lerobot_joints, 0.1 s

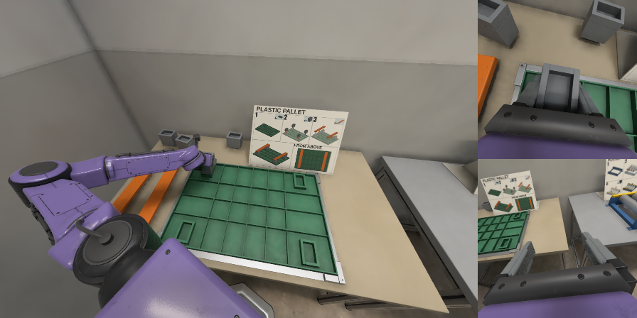R joints 169 11 -80 132 103 -103 61, 300 -474 257, 84 37 -39, 43 -90 5, 94. L joints 87 100 75 128 21 66 54, 466 465 70, 59 28 -75, 43 -90 0, 60. Torso joints 760. Base. Head 34 46. Camera 117 46 623, 58 39 -72, 56 -83 0
{"right_j1.pos": 169.4, "right_j2.pos": 11.5, "right_j3.pos": -80.2, "right_j4.pos": 132.0, "right_j5.pos": 102.9, "right_j6.pos": -103.3, "right_j7.pos": 60.9, "right_grip.pos": 100, "left_j1.pos": 87.3, "left_j2.pos": 100.4, "left_j3.pos": 75.0, "left_j4.pos": 128.1, "left_j5.pos": 21.1, "left_j6.pos": 66.1, "left_j7.pos": 53.5, "left_grip.pos": 64, "t1.pos": 759.6, "forward.pos": 0.0, "left.pos": 0.0, "turn_left.pos": 0.0, "pan.pos": 34.3, "tilt.pos": 45.8}

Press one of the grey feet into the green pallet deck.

{"right_j1.pos": 169.4, "right_j2.pos": 11.5, "right_j3.pos": -80.2, "right_j4.pos": 132.0, "right_j5.pos": 102.9, "right_j6.pos": -103.3, "right_j7.pos": 60.9, "right_grip.pos": 100, "left_j1.pos": 86.8, "left_j2.pos": 99.8, "left_j3.pos": 73.8, "left_j4.pos": 127.5, "left_j5.pos": 19.9, "left_j6.pos": 65.0, "left_j7.pos": 55.2, "left_grip.pos": 53, "t1.pos": 759.6, "forward.pos": 0.0, "left.pos": 0.0, "turn_left.pos": 0.0, "pan.pos": 34.3, "tilt.pos": 45.8}
